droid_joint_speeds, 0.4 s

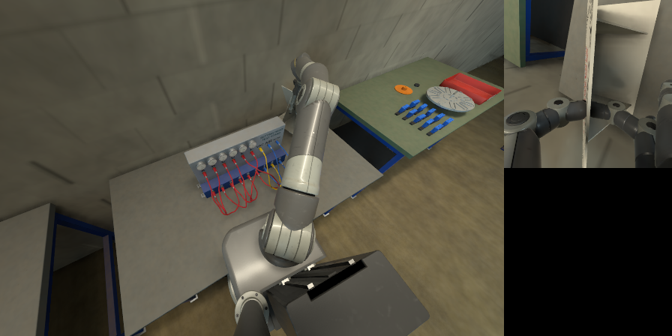R joints 41 59 16 51 -54 62 -144, 709 -538 1063, 16 -44 -88, -30 83 -47, 0, tips 0 -12 157, 30 106 172, 0 8 159, -30 99 175. Torso joints 841. Base. Head -24 56. Camera 5 128 1698, 50 -22 -83, -40 -91 0

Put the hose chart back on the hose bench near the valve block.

[-0.10, -0.27, -0.12, 0.17, -0.02, 0.22, 0.25, 1.00, 0.000, 0.000, 0.000, 0.000, 0.000, 0.000, 0.000, 0.000, 0.000, 0.000, 0.000, 0.000, 0.000, 0.000, 0.000, 0.000, 0.00, 0.00]
